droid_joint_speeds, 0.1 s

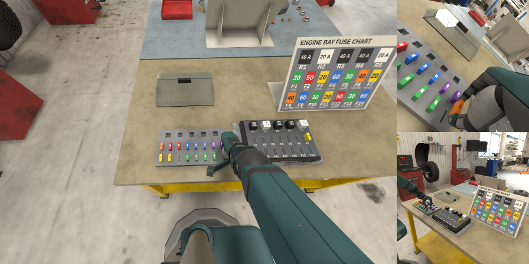R joints -90 1 133 9 0, 45 439 75, 0 0 -100, 0 100 0, 13, tips 15 27 124, 15 66 125, 7 43 69. Torso joints 480. Base. Head 88 62. Camera -58 237 613, 2 47 -88, 100 -4 0

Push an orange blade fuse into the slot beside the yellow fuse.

[0.01, 0.19, -0.44, 0.25, -0.01, 1.00, 0.000, 0.000, 0.000, 0.000, 0.000, 0.000, 0.001, 0.001, -0.027, 0.000, 0.000, 0.000, 0.00, 0.00, 0.00]
